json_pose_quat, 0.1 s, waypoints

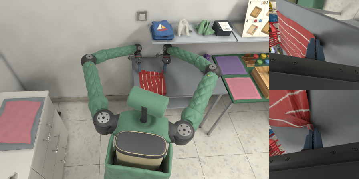R 835 -138 755, -47 -2 -88, 86 19 -47, 2. L 785 93 754, -63 -23 -74, 73 16 -67, 2. Base. Camera -488 7 2120, 61 6 -79, 14 -99 3
{"right": {"position": [0.835, -0.138, 0.755], "rotation": [0.183, -0.615, -0.750, 0.161], "gripper": 0.002}, "left": {"position": [0.785, 0.093, 0.754], "rotation": [0.192, -0.574, -0.735, 0.305], "gripper": 0.002}, "base": [0.000, 0.000, 0.000]}

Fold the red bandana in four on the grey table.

{"right": {"position": [0.857, -0.135, 0.755], "rotation": [0.174, -0.617, -0.753, 0.151], "gripper": 0.000}, "left": {"position": [0.809, 0.098, 0.754], "rotation": [0.190, -0.574, -0.736, 0.303], "gripper": 0.004}, "base": [0.000, 0.000, 0.001]}
